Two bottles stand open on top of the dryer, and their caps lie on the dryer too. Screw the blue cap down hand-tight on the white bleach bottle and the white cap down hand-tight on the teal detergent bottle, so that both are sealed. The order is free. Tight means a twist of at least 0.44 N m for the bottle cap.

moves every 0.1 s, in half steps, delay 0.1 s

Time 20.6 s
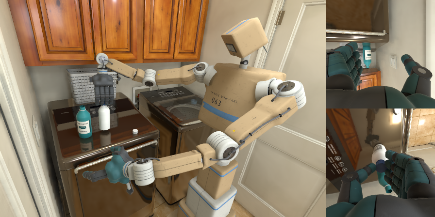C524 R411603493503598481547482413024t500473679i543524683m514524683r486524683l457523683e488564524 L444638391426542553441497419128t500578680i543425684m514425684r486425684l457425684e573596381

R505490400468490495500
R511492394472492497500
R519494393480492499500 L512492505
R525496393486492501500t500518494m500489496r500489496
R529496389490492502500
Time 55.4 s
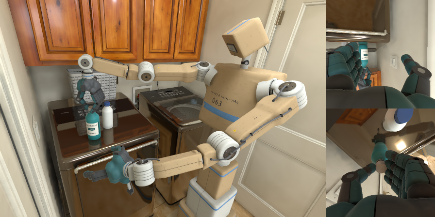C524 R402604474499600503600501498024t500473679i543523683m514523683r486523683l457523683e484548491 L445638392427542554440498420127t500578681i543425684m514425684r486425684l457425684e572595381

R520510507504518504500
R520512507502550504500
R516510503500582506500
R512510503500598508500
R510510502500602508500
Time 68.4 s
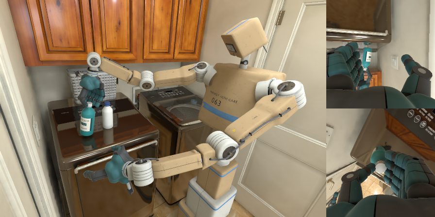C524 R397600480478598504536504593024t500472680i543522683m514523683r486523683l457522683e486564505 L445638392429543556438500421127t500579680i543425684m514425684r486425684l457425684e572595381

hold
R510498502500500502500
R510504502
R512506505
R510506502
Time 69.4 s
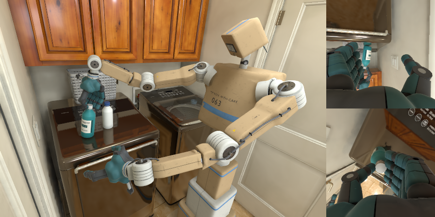C524 R396604480478598504536504593024t500472680i543522683m514522683r486522683l457522683e486565504 L445638392429543555438499421127t500579680i543425684m514425684r486425684l457425684e572595381

R489498485
R489500487
R492500490
R498500494
R502500496t500521492m500492498r500492498
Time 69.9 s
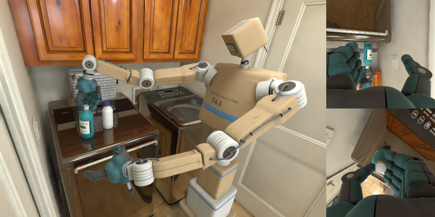C524 R392604477479598505536503593024t500472680i543522683m514522683r486522683l457522683e485559497 L445638392429543556438500421127t500579680i543425684m514425684r486425684l457425684e572594381

hold
hold
hold
R510494498500500502500
hold
hold
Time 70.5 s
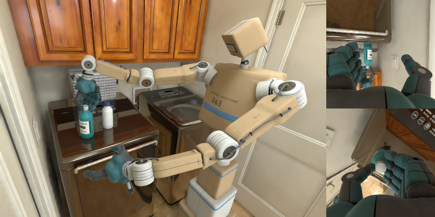C524 R392604477479598506536502593024t500472680i543522683m514522683r486522683l457522683e485558496 L445638392429543556438500421127t500579680i543425684m514425684r486425684l457425684e572594381

L512492503
hold
hold
R512492499500500502500
hold
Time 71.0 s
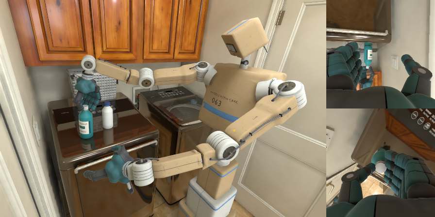C524 R392604477479598507536502593024t500472680i543522683m514522683r486522683l457522683e485558496 L445638392429543556438500421127t500579680i543425684m514425684r486425684l457425684e572595381

hold
hold
hold
hold
R512492499500500502500
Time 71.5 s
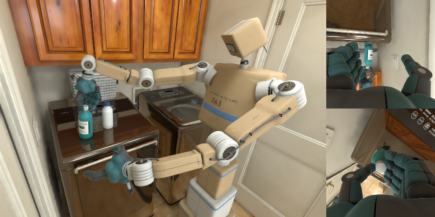C524 R392604476479598507536502593024t500472680i543523683m514523683r486523683l457523683e485559497 L445638392429543556438500421127t500579680i543425684m514425684r486425684l457425684e572595381

R512492499
hold
hold
R510494502t500518493i500492497l500492497
Rt500508498i500497499m500496499r500496499l500497499
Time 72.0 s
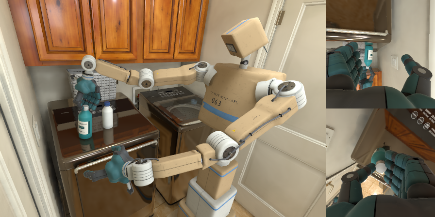C524 R392604476479597507536501593024t500472680i543523683m514523683r486523683l457523683e485559497 L445638392429543556438500421127t500579680i543425684m514425684r486425684l457425684e572595381

Rt500499500i500501500m500501500r500501500l500501500
Rt500499500
Rt500499500i500502500m500502500r500502500l500502500
R510496500500500500500t500498500i500502500m500502500r500502500l500502500
Rt500497500i500504500m500504500r500504500l500504500
Rt500490500i500510500m500512500r500511500l500510500
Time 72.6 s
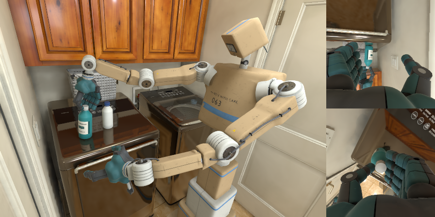C524 R392603476479597507536501593031t500469680i543526683m514526683r486526683l457526683e485559496 L445638392429543556438500421127t500579680i543425684m514425684r486425684l457425684e572595381

Rt500482499i500515500m500515500r500515500l500515500
Rt500476499i500517500m500517500r500517500l500517500
Rt500478498
Rt500483498
Rt500496500i500503500m500503500r500503500l500503500
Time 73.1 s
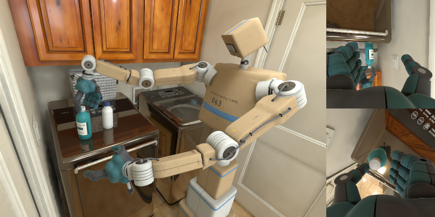C524 R392604476479597507536501593074t500445679i543545683m514545683r486545683l457545683e485559496 L445638392429543556438500421127t500579680i543425684m514425684r486425684l457425684e572595381

R510482500496500502500t500504501
R508462500494500504500t500507501
R512446495494500508500t500507501
R523440485495500512500
R531450483495500516500
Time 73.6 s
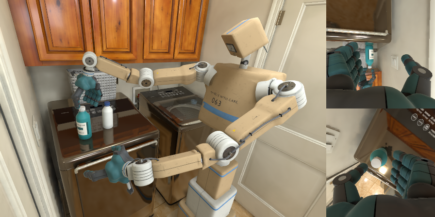C524 R393596475475597503536506593071t500449680i543546683m514546683r486546683l457546683e485561500 L445638392429543556438500421127t500579680i543425684m514425684r486425684l457425684e572595381

R535468484493500518500
R536482492493500518500
R538488500495498518500
R543486512495498520500
R551482522497498520500
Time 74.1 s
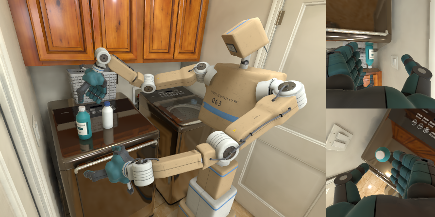C524 R402589473456590499532518593069t500451680i543546683m514546683r486546683l457546683e489574515 L445638392429543556438500421127t500579680i543425684m514425684r486425684l457425684e572594381

R557480527499498518500
R559486523499500514500
R551490518499500512500
R538492512500500510500
R522494505
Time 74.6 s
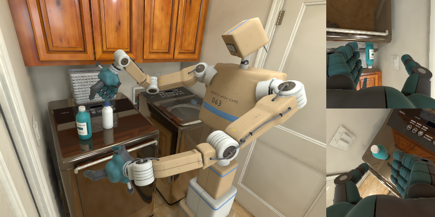C524 R414585478443582498529522593069t500451680i543546683m514546683r486546683l457546683e495579532 L445637393429543556438499421127t500579680i543425684m514425684r486425684l457425684e572594381

hold
hold
R504496500500500500500
hold
hold
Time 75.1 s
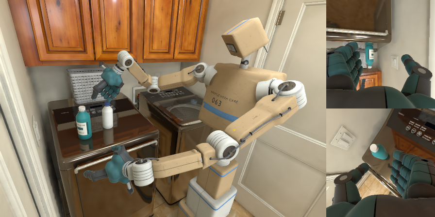C524 R415585479442582498529523593069t500451680i543546683m514546683r486546683l457546683e496579533 L445638392429543556438500421127t500579680i543425684m514425684r486425684l457425684e572594381

hold
R506496500
hold
hold
R504496500
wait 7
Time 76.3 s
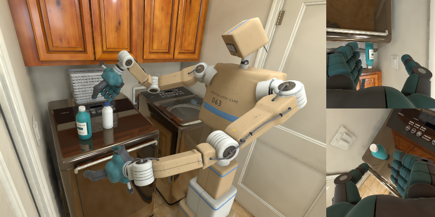C524 R415585479442582498529523593069t500451680i543546683m514546683r486546683l457546683e496579533 L445638392429543556438500421127t500579680i543425684m514425684r486425684l457425684e572594381

done
